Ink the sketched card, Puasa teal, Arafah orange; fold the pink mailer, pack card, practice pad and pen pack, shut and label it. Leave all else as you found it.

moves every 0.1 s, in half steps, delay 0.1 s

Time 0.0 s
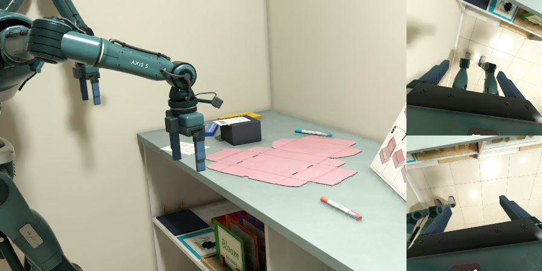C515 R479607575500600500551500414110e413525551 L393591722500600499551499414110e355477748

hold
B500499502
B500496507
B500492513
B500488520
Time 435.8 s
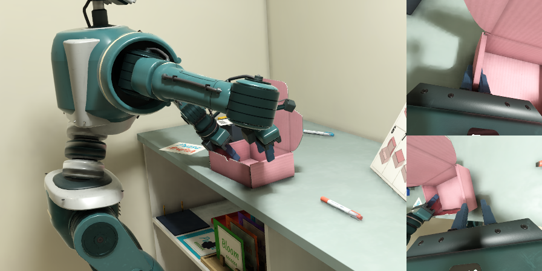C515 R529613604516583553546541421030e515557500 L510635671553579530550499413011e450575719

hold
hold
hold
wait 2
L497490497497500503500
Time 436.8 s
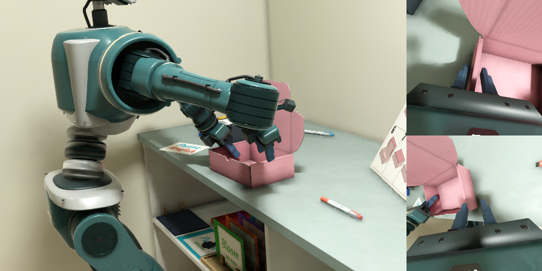C515 R529613604516583553546541421030e515557500 L509628669550583525550496414029e449570722

L474446505477502514500
L467462526474500511500
L464482540474496505500
L475494529482496501500
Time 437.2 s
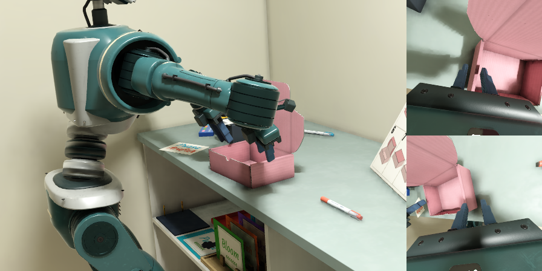C515 R529613604516583553546541421030e515557500 L502619673543590510551485415029e435563730

L491500511
hold
hold
hold
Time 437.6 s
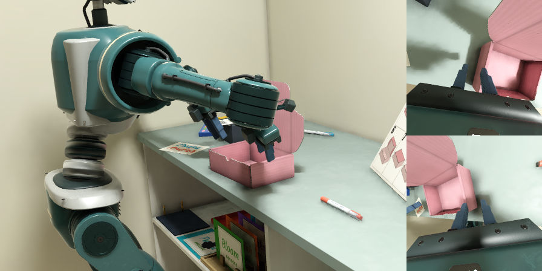C515 R529613604516583553546541421030e515557500 L500618675543590505552480417029e431563731

Le497520497
L501500499e490542493
Le486554488
Le485554484
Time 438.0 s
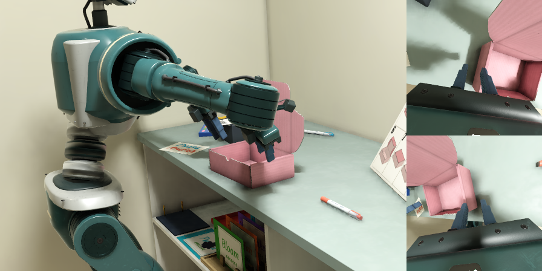C515 R529613604516583553546541421030e515557500 L500618675543590505552480417029e429570730

Le483556483
Le486556480
Le486558477
Le488556473
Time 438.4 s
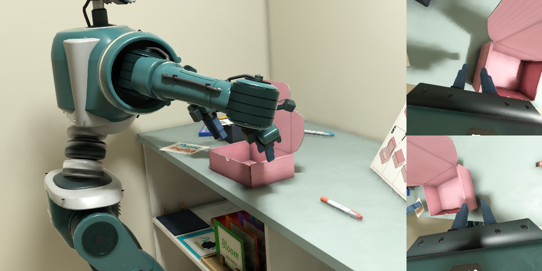C515 R529613604516583553546541421030e515557500 L500619675543590505552480417029e426583725

Le488558467
Le488558464
Le490558460
Le490558454
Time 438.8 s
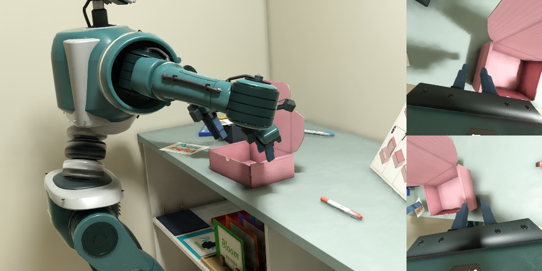C515 R529613604516583553546541421030e515557500 L500618675543590505552480417029e424595718

Le491558447
Le494556445
L500500500e496554440
Le497550436
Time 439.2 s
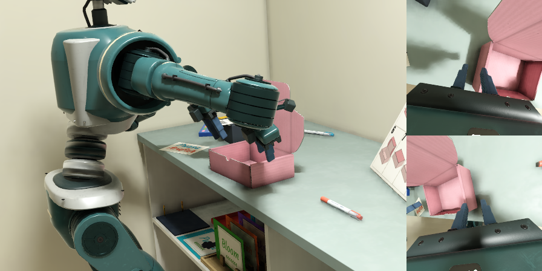C515 R529613604516583553546541421030e515557500 L500619675543590505552480417029e422608706

Le499546432
Le502544426
Le503538425
L493502510497498494500e482530440
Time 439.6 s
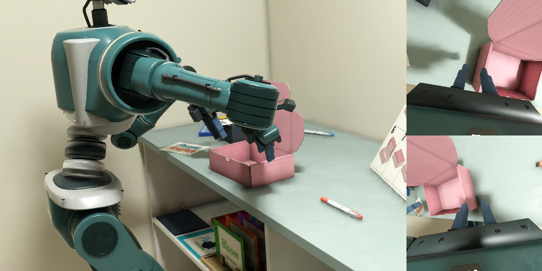C515 R529613604516583553546541421030e515557500 L500618675543590505552480417029e422617690

L475504532489492486500e437518469
L462504550484486477500
L458504557481484474500
L459504556481484474500
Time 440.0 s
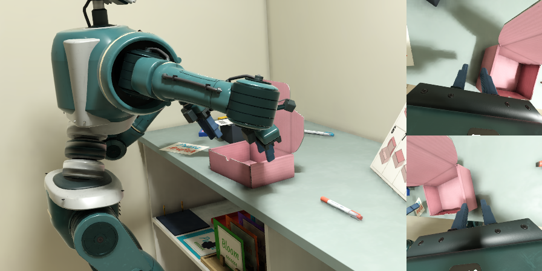C515 R529613604516583553546541421030e515557500 L494619683554584500554466423029e403620685

L459504553484484474500
L456506550484486474500
L455506546482486473500
L455506540482484473500
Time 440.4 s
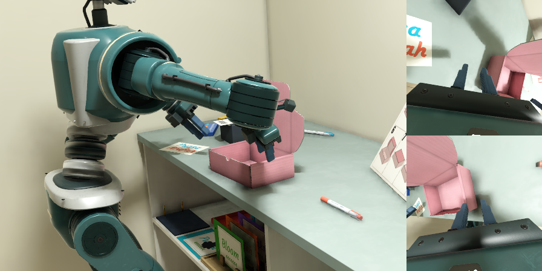C515 R529613604516583553546541421030e515557500 L485620695569572496553445435029e381616676

L452508534482484476500
L451510530482484476500e445480428
L451510527481484474500e455478427
L451510524481484474500e463476433
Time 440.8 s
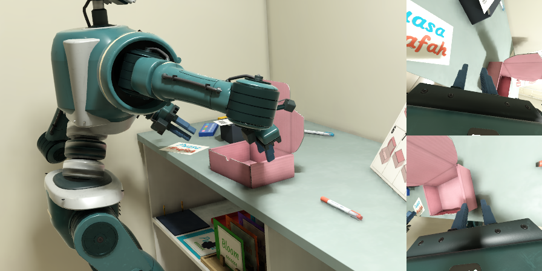C515 R529613604516583553546541421030e515557500 L474622702583556496547427451029e368611661

L450510526482484473500e472478441
L450510526482484473500e482484446
L448510527481484474500e493488449
L447510528481486474500e504494455
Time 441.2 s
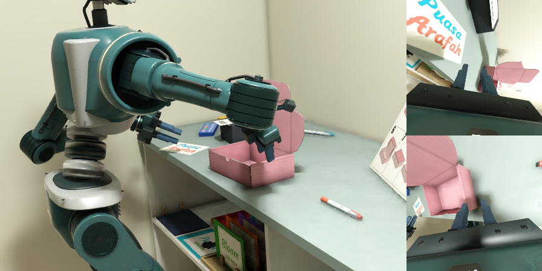C515 R529613604516583553546541421030e515557500 L463624708593538500536412467029e363608648

L448512530482486476500
L460510524486488480500
L481504512492494488500
L496500504
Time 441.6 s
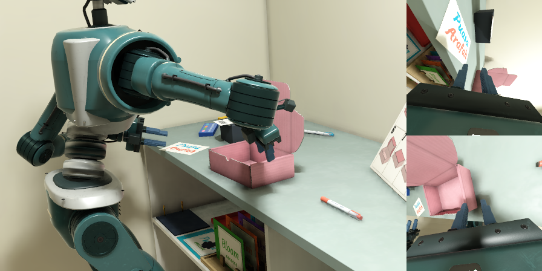C515 R529613604516583553546541421030e515557500 L453627713597522505523405481029e365608643

hold
hold
L477512516493494490500
L452526537485488478500
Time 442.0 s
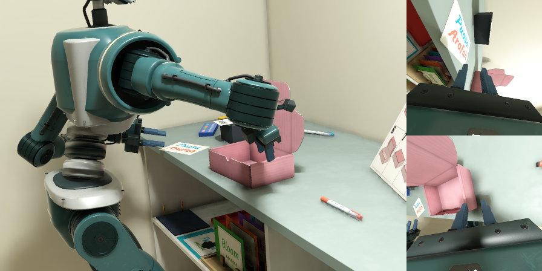C515 R529613604516583553546541421030e515557500 L451628715598519506520403484029e366608642

L445534550481484474500
L449534551481484474500
L459528541486488480500
L470520529490492487500
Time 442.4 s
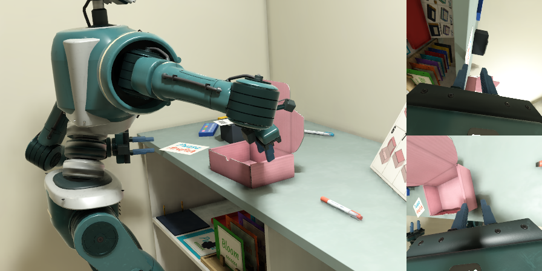C515 R529613604516583553546541421030e515557500 L440635725599502516502400498029e371612645

L484512515495496491500
L496504504
L500500500
hold
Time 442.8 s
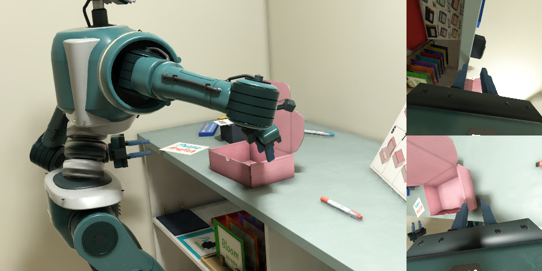C515 R529613604516583553546541421030e515557500 L438636727598498517498400500029e372613646

hold
Le484492504
Le470484509
L501500501500498500486e473484509
L506504500500494500500e494496494
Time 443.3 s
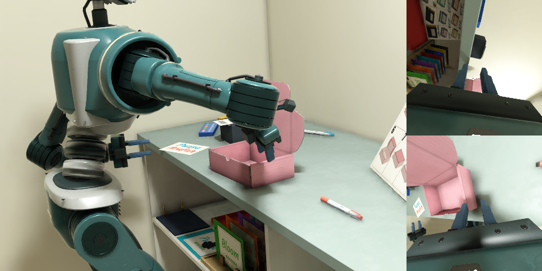C515 R529613604516583553546541421030e515557500 L438636727598499517499400501029e368611647

L513506499500490500500e516506479
L520510498500484500500e528512468
L521512499500482500500e526508467
L514508500500488500500e505498485
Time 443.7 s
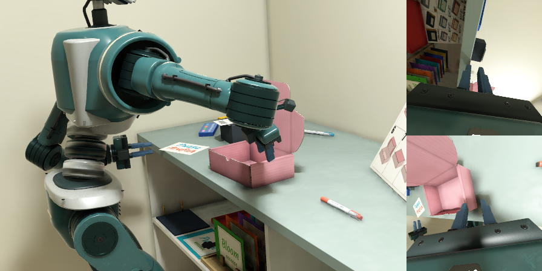C515 R529613604516583553546541421030e515557500 L441638727596499527499400500015e372612642

Le480488505
L501502499499498501503e476488509
L511504500500496500500e500500497
L520506503500492500500e522510488
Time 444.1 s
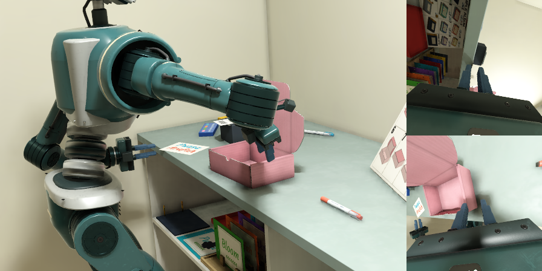C515 R529613604516583553546541421030e515557500 L442639727595499531499400501018e370611642

L521506505500494500495
L517504503
L511502503500498500500
L507500504
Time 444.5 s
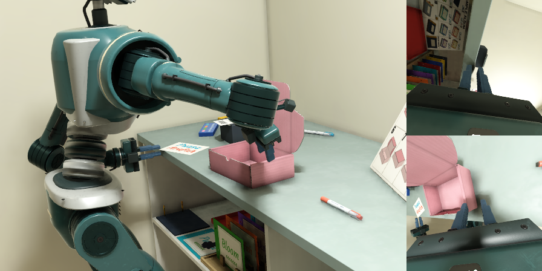C515 R529613604516583553546541421030e515557500 L446640728594499534499400500013e373613641

L504500502
hold
hold
L500500500500500500495
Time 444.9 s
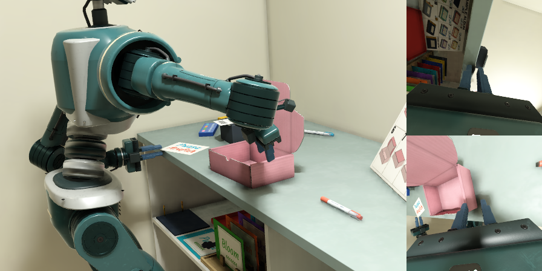C515 R529613604516583553546541421030e515557500 L447640728594499535499400500013e373613641

L501500501
L503500500500500500489
L503500500
hold
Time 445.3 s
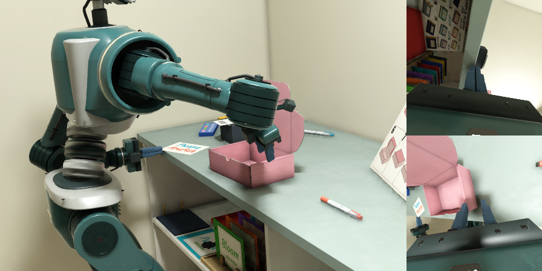C515 R529613604516583553546541421030e515557500 L447640728594499535499400500000e374613641

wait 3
L499498499
L497494500
L497484500
L497476500
